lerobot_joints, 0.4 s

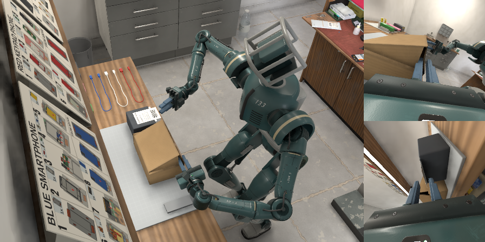R joints 58 83 -86 136 -49 -35 30, 461 -220 84, 91 43 0, 0 0 -100, 24. L joints 48 46 -48 88 -32 61 -69, 494 103 99, -1 -100 0, -98 1 22, 10. Torso joints 304. Base. Camera 889 973 1359, -28 -62 -73, -92 38 3
{"right_j1.pos": 57.5, "right_j2.pos": 83.1, "right_j3.pos": -86.5, "right_j4.pos": 135.7, "right_j5.pos": -49.4, "right_j6.pos": -34.7, "right_j7.pos": 30.2, "right_grip.pos": 22, "left_j1.pos": 48.4, "left_j2.pos": 46.3, "left_j3.pos": -47.7, "left_j4.pos": 88.1, "left_j5.pos": -32.2, "left_j6.pos": 61.5, "left_j7.pos": -68.8, "left_grip.pos": 9, "t1.pos": 303.6, "forward.pos": 0.0, "left.pos": 0.0, "turn_left.pos": 0.0}

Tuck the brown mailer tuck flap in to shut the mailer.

{"right_j1.pos": 58.1, "right_j2.pos": 81.3, "right_j3.pos": -86.1, "right_j4.pos": 134.6, "right_j5.pos": -47.4, "right_j6.pos": -34.6, "right_j7.pos": 28.5, "right_grip.pos": 18, "left_j1.pos": 48.3, "left_j2.pos": 46.5, "left_j3.pos": -47.7, "left_j4.pos": 88.3, "left_j5.pos": -32.1, "left_j6.pos": 61.6, "left_j7.pos": -68.7, "left_grip.pos": 9, "t1.pos": 303.5, "forward.pos": 0.0, "left.pos": 0.0, "turn_left.pos": 0.0}
